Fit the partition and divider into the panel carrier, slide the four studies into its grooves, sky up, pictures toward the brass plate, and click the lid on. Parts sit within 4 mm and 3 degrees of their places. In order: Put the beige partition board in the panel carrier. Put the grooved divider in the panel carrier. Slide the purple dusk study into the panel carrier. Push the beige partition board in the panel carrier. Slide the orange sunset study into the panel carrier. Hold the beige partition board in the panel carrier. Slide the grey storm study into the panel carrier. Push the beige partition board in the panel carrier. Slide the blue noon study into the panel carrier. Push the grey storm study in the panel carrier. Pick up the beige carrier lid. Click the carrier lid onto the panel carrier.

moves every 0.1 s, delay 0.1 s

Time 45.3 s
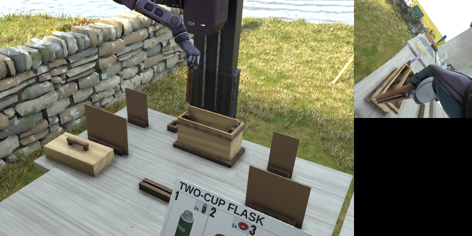C529 R519635606490599486584501446001t513533604i520546605m505546605r491536547l482535542e444566643

R529499479e529498479
R526499481
R523499484
R521499487
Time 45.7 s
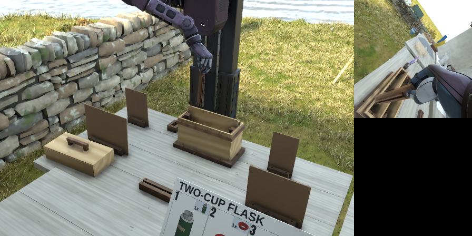C529 R530635597490599487584501446001t513533604i520546605m505546605r491536547l482535542e455565634

R518499489
R515499490
R512499492
R510499494e505508496
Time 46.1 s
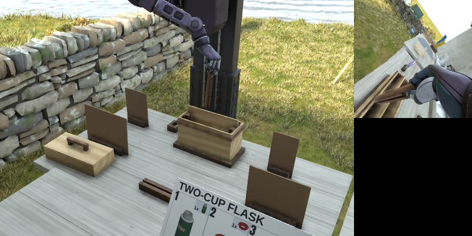C529 R538635592490599486584501446001t513533604i520546605m505546605r491536547l482535542e463566630

R507499496e502511497
R505500498e501509498
R503500499e500505499
hold
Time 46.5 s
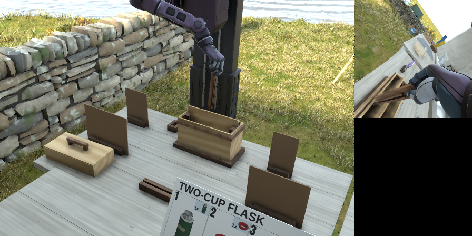C529 R541635590491599486584500446001t513533604i520546605m505546605r491536547l482535542e464569629

hold
hold
hold
R500501500499499500500
R500503499
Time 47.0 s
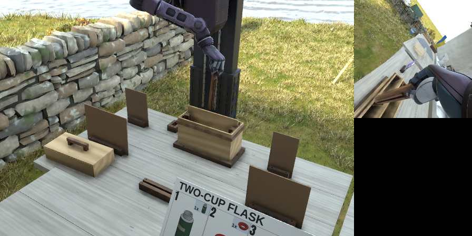C529 R541635589491599486584500446001t513533604i520546605m505546605r491536547l482535542e464569629

R500504499499499499500
R500505498498499498500
R499506497498499498500
R499507496498499498500t504539473
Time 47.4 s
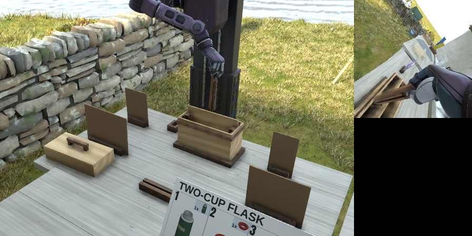C529 R541637588493598484585498447001t513533604i520546605m505546605r491536547l482535542e463571629

R499507496498499499500
R499506497498499499500
R500504498498499499500
R500503499499499499500
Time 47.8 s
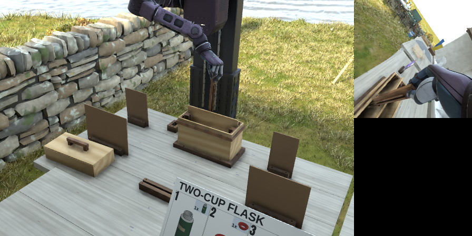C529 R540639587495598481586495449001t512533604i520546605m505547605r491536547l482535542e462575629

hold
R501501500t507539473m498477484
hold
hold
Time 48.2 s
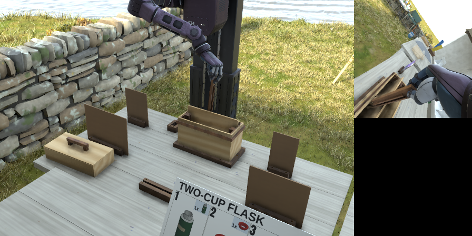C529 R540640586496598480586494449001t511533603i520545605m505547605r491536547l482535542e462576629

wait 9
Rt509539474m498476483
hold
hold
hold
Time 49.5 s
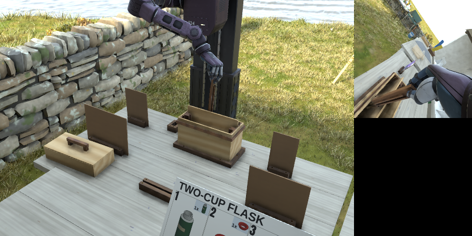C529 R540640586496598480586494449001t512533604i520545605m505547605r491536547l482535542e462576629

R501499501499501500500
R501499501499502499500
R500500500499502499500
R500500500499503499500
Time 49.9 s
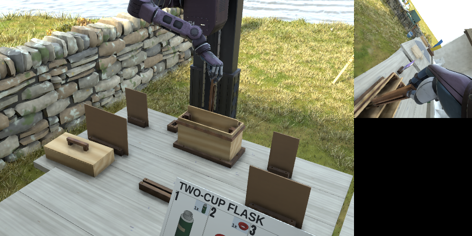C529 R540640586496598480585492448001t512533604i520545605m505547605r491536547l482535542e461577629

R501500501499504499500
R502500501499504499500
R501500501499504499500
R501500501499504499500
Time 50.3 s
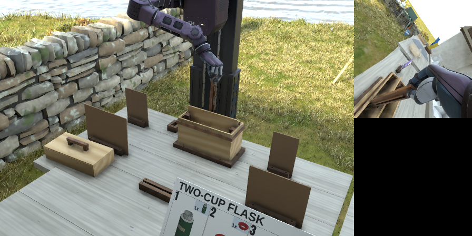C529 R540640586496598478582491444001t512533604i520545605m505547605r491536547l482535542e461579630

R501500501499504499500
R501500500498504499500
R502500500498504500500
R502500501499503500500
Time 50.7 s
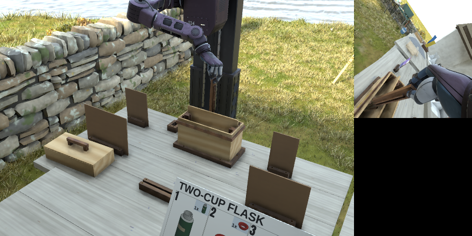C529 R540640586497597477579488439001t512533604i520545605m505547605r491536547l482535542e460582630

R502500501499503499500
R501500500499503499500
hold
R501499501499501500500
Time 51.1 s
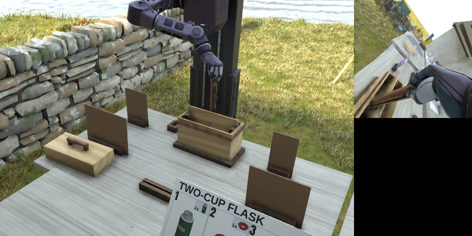C529 R540640586497597476576487436001t512533604i520545605m505547605r491536547l482535542e460585630

hold
hold
hold
Rt509539473m498476482
hold
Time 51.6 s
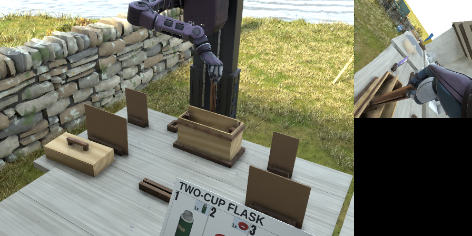C529 R540640586496597475575486436001t512533604i520545605m505547605r491536547l482535542e460585630

R501500500
hold
hold
hold
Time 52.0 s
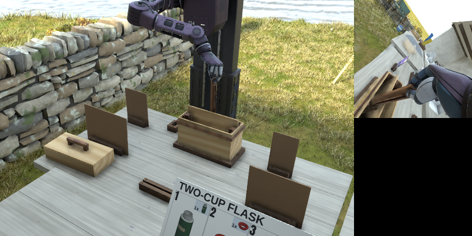C529 R540640586496597475575486436001t512532604i520545605m505546605r491536547l482535542e460585630

R500500501
R500500501501499501500
R500501501501498501500
R501501500501497501500
R500501500501496501500
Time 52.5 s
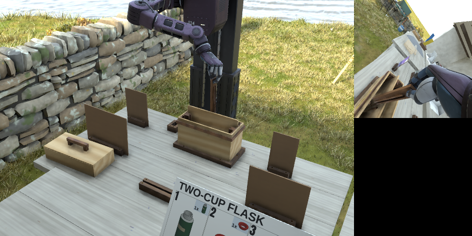C529 R540640586496597476577488437001t513532604i520545605m505546605r491536547l482535542e460584630

R500500501501497502500
R500500501500498502500
R501500501500498501500
hold
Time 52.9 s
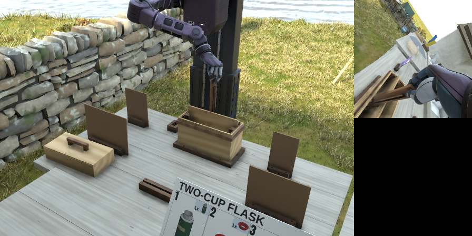C529 R540641586495597477580490440001t513532604i520545605m505546605r491536547l482535542e460582630

hold
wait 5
R501501501
R500501501501499501500
R500501501
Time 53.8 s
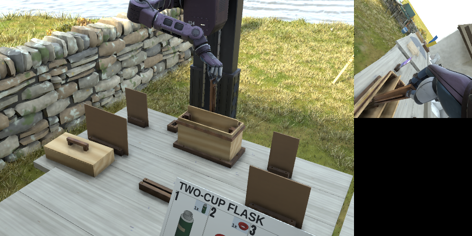C529 R540641586495597477580490441001t513532604i520545605m505546605r491536547l482535542e460582630

R501501501500499501500
R501501501
hold
hold
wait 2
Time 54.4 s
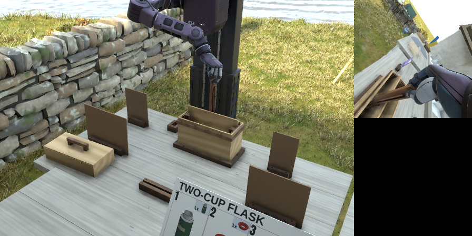C529 R539641587494597477581491442001t513532604i520545605m505546605r491536547l482535542e461582630

hold
R500500501
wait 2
R501500501
hold
R501501501
R501502501
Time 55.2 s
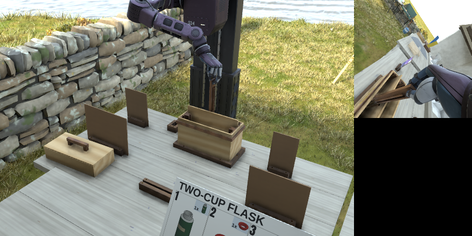C529 R539642587494597477581491442001t513532604i520545605m505546605r491536547l482535542e460582630

R500502500
R500502500
R501502500
hold
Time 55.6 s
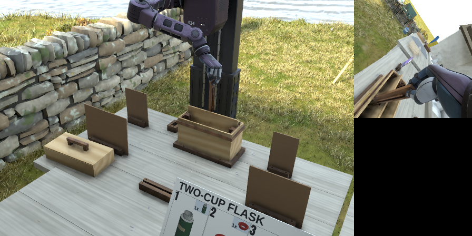C529 R539643587494597477581491442001t513532604i520545605m505546605r491536547l482535542e460582630

R501500501
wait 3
R501500500
R501501500
R502503500501499501500
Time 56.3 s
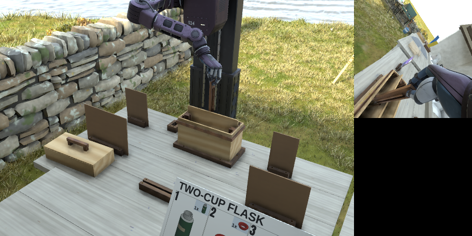C529 R539643587494597477581491442001t513532604i520545605m505546605r491536547l482535542e460583630

R502504499
R502505498501500501500
R502507498502500501500
R502509499i494476485m498477483
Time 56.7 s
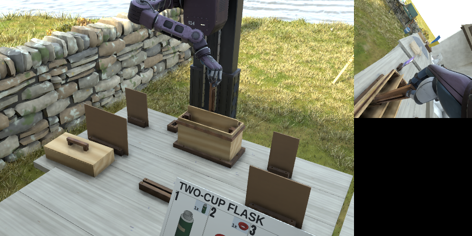C529 R539645586494597479581493442001t513532604i520545605m505546605r491536547l482535542e461583629

R502510499
R501511500
R501511501
R500510501
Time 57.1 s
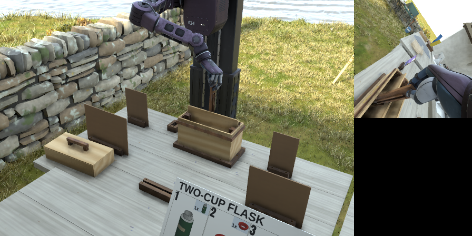C529 R540649586493598480582494442001t513532604i519545605m505546605r491536547l482535542e463585629

R501509501
R501507500
R501505500
R500503500
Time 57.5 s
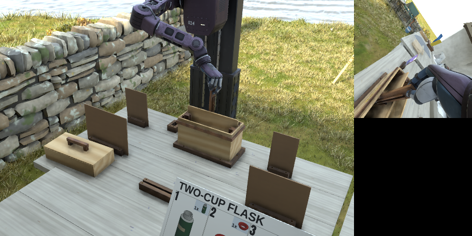C529 R540653586493598480582494442001t513532604i519545605m505546605r491536547l482535542e463589629

R500502501
hold
hold
R501500500
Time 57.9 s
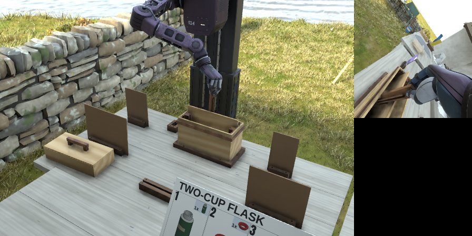C529 R540654586493598480582494442001t513532604i519545605m505546605r491536547l482535542e463589629

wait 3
R501501500
R501503500
R501505501
R501507501
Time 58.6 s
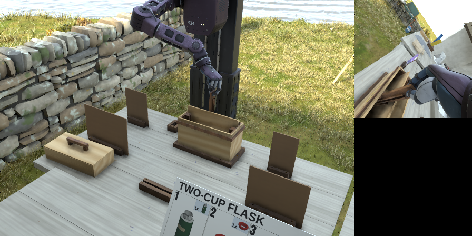C529 R540655586493598480582494442001t513532604i519545605m505546605r491536547l482535542e463590629

R501509500
R501510500
R501511500
R501513500
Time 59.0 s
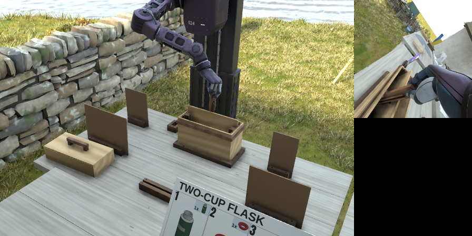C529 R540659586493598480582494442001t513532604i519545605m505546605r491536547l482535542e464593629

R501515500501500501500e502514502
R501517500e502520504
R501518500e503520504
R501518500e503517504
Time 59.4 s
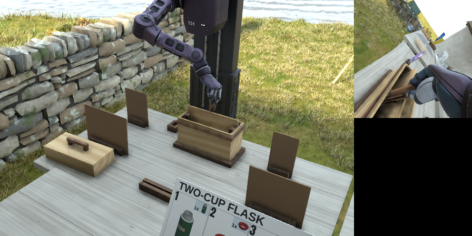C529 R540665586492598481582495442001t513532604i519545605m505546605r491536547l482535542e465599630

R501519499e504518504
R501519499e504519505
R502519499500499500500e504519506
R502519499e505517505
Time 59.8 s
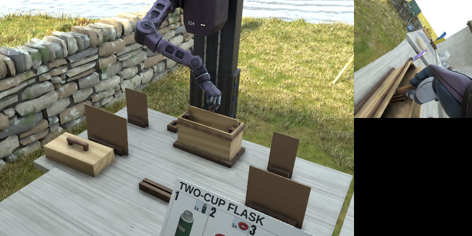C529 R540673586492598481582495443001t513532604i519545605m505546604r491536547l482535542e466606632

R501519498e505519506
R501518499501500501500e504520508
R500521499i495478487m498480487e506519507
R500524499t508543469i496480488m498481489e506517507
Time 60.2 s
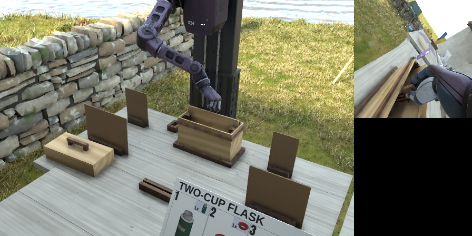C529 R540679586492598482582496443001t513530604i519544604m505544603r491536547l482535542e467613634

R499522499e505516507
R499526499e506518508
R498529498e506519508
R501502496500500500500e499500500
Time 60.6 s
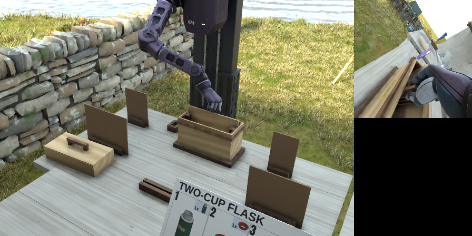C529 R541679585493598480582495443001t511527605i518540602m505541602r491536547l482535542e469616636

Re498498500
hold
R500503498
hold
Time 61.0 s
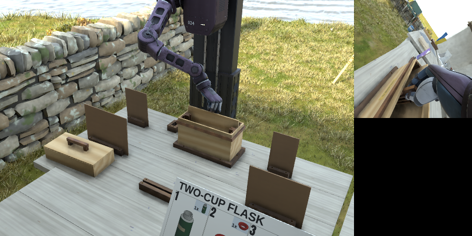C529 R541679585493598481582495444001t512527605i518540602m505541603r491536547l482535542e469616636

R501503498
R500502498
R500502499
R500501500
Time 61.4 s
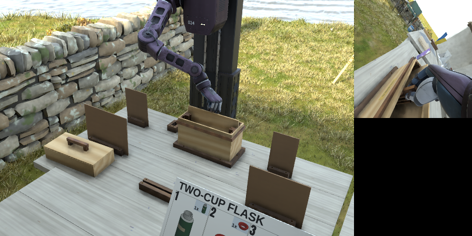C529 R541679585493598480582495444001t512527605i518541603m505542603r491536547l482535542e468616636

R500500500
Rt506539479i497487493m498487492
Rt501514496i499495498m499495498
Rt500499500i500501500m500501500
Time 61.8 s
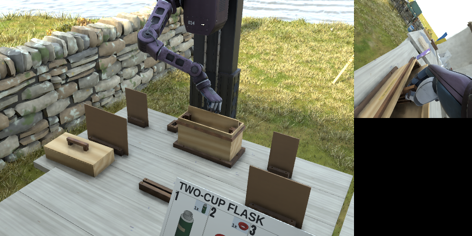C529 R541679585493598481582495444001t512527605i519541603m506542603r491536547l482535542e468616636

Rt500497500i500503500m500503500
Rt500496499i500505500m501505500
Rt501488499i501518501m500517501r500499503l500499503
Rt501491499i501516501
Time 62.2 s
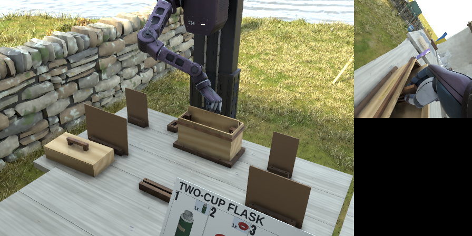C529 R541679585493598480582495444011t512523605i519546603m506547604r491536547l482535543e468616636

Rt501495500i501511501r500499506l501499505
Rt500501500i500504501m500504501r500499503l501499502
Rl500500501
Rr500500502l500500501
R501498501l500500502
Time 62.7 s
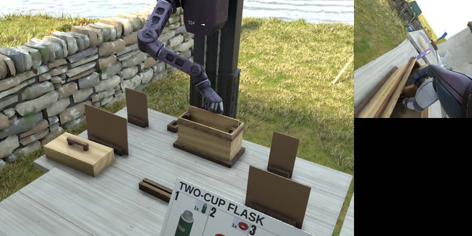C529 R541679585493598480582495444031t513517604i520561605m506561605r491534552l482533547e468616636

R501494501
R500488501r500500502
R499484501l501500501
R499478501
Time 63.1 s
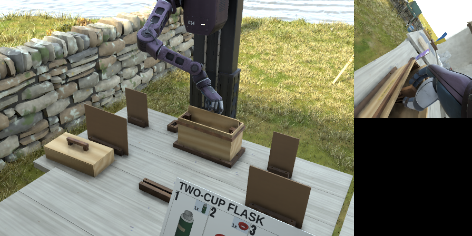C529 R541677585493598480582495444031t513517604i520561605m506561605r491534554l482533549e467615636

R498474501501501500500
R496476501502504499500
R494481501502508499500
R491487501503512498500
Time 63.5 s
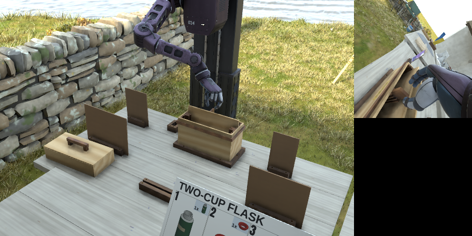C529 R540667585493598482581495442031t513517604i520561605m506561605r491534555l482533550e464609634

R489492502503515497500
R489495502504516497500
R489495502504516497500
R489494501504516497500
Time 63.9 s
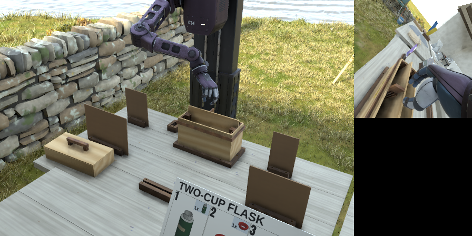C529 R535663586494599488568495427031t513517604i520561605m506561605r491534555l482533550e461610637

R489495501504516497500
R489495502504516498500
R489495502503516498500
R489495502503515497500
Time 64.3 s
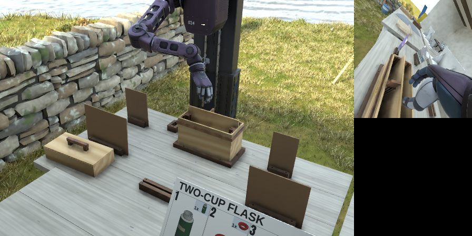C529 R530661586496600494549497413031t513517604i520561605m506561605r491534555l482533550e458612639

R490495502503514497500e497506505
R492496502503511498500e498505504
R494497501502509499500
R497498500502506499500
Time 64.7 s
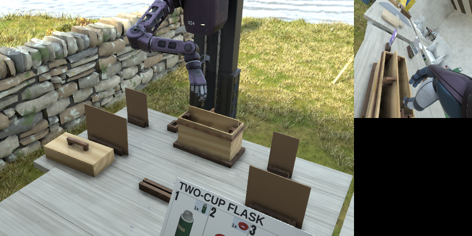C529 R525659586500600499531499405031t513517604i520561605m506561605r491534555l482533550e457614641

R499499500501504499500e499495498
hold
R500499501
hold
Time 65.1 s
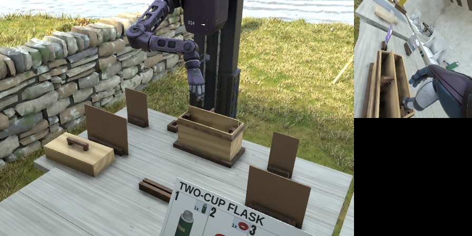C529 R524658586501600501524500403031t513517604i520561605m506561605r491534555l482533550e456613641

hold
hold
B500502500
B499509500
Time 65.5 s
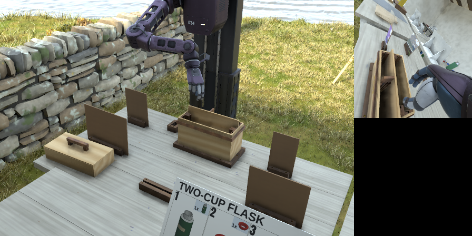C529 R524658587501600501525500403031t513517604i520561605m506561605r491534555l482533550e456613641

B498518500
B497528500
B495537500
B494545500
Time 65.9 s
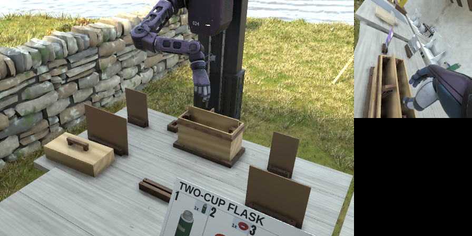C529 R532658583501600501525500403031t513517604i520561605m506561605r491534555l482533550e463613638

R502500500 B494552500
B494557500
B493562499
B492566499
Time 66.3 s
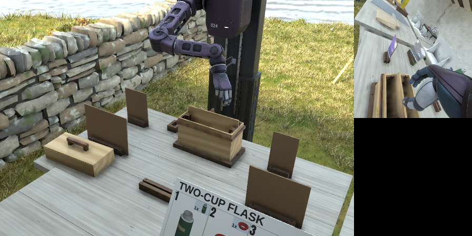C529 R553658573501600501525500403031t513517604i520561605m506561605r491534555l482533550e483613629

B492569500
B492569500
B492568500
B492566500
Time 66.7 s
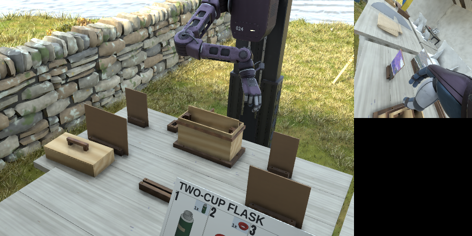C529 R580658561501600501524500403031t513517604i520561605m506561605r491534555l482533550e509613617

B492563500
B493559500
B494553500
B494546500
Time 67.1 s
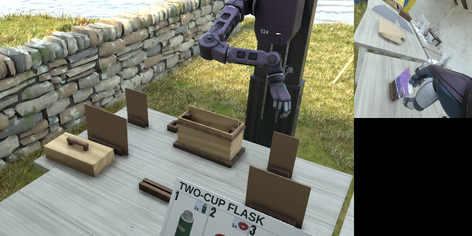C529 R605658549501600501524500403031t513517604i520561605m506561605r491534555l482533550e534613605

B495538500
B497529500
B498519499
R498500501500500500500 B499510499
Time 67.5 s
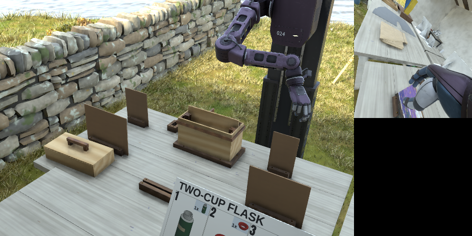C529 R619658543501600501524501403031t513517604i520561605m506561605r491534555l482533550e550613598

hold
R498499502
hold
hold
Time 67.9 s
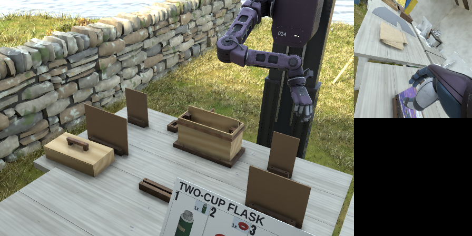C529 R619658543501600501524501403031t513517604i520561605m506561605r491534555l482533550e552613597

hold
Ri500501500
Rt500497501i500505501m500502500r500499501
Rt500488502i500515502m499510501r500498512l501498506
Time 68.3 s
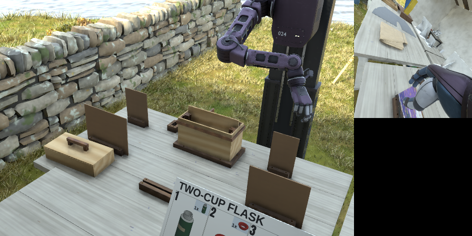C529 R619658543501600501524501403031t513517604i520561605m506561605r491534555l482533550e552613597

Rt500479500i499521500m499519501r498512536l500501524
Rt500477498i498519498m498524500r497538544l497522539
Ri498514497m498518498r498557530l493548531
Rm499510498r500540510l494549512
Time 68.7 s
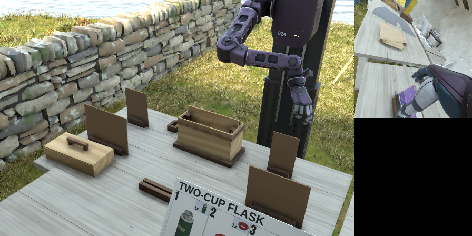C529 R619658543501600501524501403077t512494605i518584605m504584606r489556600l481543585e552613597

Rr501521499l497532496
Rm500501500r500507499l500514495
Rl500506497
Rt500503501i500497501m500497500r500498500l500498501
